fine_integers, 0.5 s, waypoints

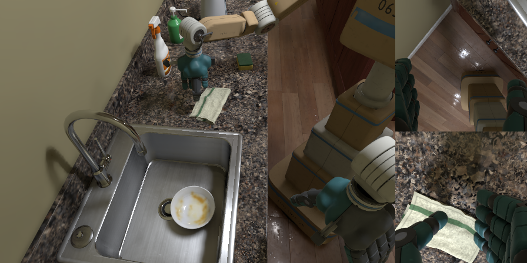R 551 -450 933, 2 -5 -100, -51 -86 4, 48, tips 0 -37 180, 43 36 183, 14 36 183, -14 36 183, -43 36 183. L 652 242 1037, 0 0 -100, 0 -100 0, 156, tips 0 97 180, 43 -93 183, 14 -93 183, -14 -93 183, -43 -93 183. Camera 974 258 1650, -32 -56 -77, -81 58 -8
55124,-45011,93290,29859,-8139,524,4770,0,-3744,18039,4273,3606,18342,1425,3606,18342,-1424,3606,18342,-4273,3606,18342,65211,24162,103705,-31394,-12,32,15640,0,9662,18023,4273,-9339,18343,1424,-9339,18343,-1424,-9339,18343,-4273,-9339,18343

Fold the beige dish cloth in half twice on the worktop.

55396,-44888,93021,29671,-8802,466,6400,0,-4485,18037,4273,4215,18342,1424,4215,18342,-1424,4215,18342,-4273,4215,18342,65225,24162,103690,-31407,-13,14,15640,0,9662,18023,4273,-9340,18342,1424,-9340,18342,-1424,-9340,18342,-4273,-9340,18342
